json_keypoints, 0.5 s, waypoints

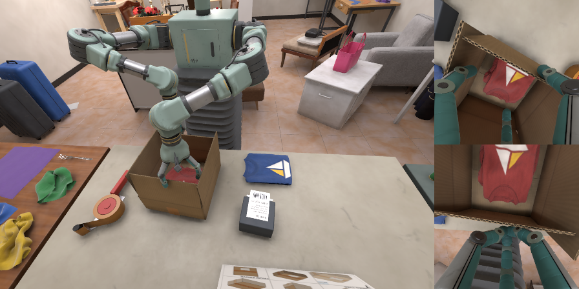R 400 -45 1006, 15 8 -99, -36 -92 -13, 0, tips 0 -4 146, 5 4 147, -5 4 146. L 606 40 1011, 9 0 -100, 86 -50 8, 112, tips 0 65 147, 55 -32 147, -55 -31 147. Base. Camera 965 300 1561, -67 -21 -71, -23 97 -7
{"right": {"points": [381.7, -55.1, 1123.9, 403.1, -36.0, 1006.9, 396.0, -54.5, 1004.3], "thumb": [0.0, -4.2, 146.2], "index": [4.6, 4.5, 146.5], "middle": [-5.5, 4.1, 146.4]}, "left": {"points": [594.6, 39.2, 1130.4, 662.3, 6.6, 1016.0, 549.0, 72.7, 1005.8], "thumb": [0.0, 64.9, 146.8], "index": [54.7, -31.6, 146.8], "middle": [-54.9, -31.4, 146.6]}, "base": [0.0, 0.0, 0.000]}

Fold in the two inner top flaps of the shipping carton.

{"right": {"points": [399.2, -58.3, 1107.3, 431.8, -17.1, 995.3, 411.1, -72.2, 985.0], "thumb": [0.0, 22.5, 126.6], "index": [-27.2, -15.9, 115.9], "middle": [26.0, -14.9, 116.7]}, "left": {"points": [577.6, 39.4, 1126.1, 641.5, 6.9, 1010.2, 530.3, 72.2, 1002.6], "thumb": [0.0, 60.4, 146.6], "index": [54.4, -32.1, 146.6], "middle": [-55.0, -31.9, 147.4]}, "base": [0.1, -0.1, 0.000]}
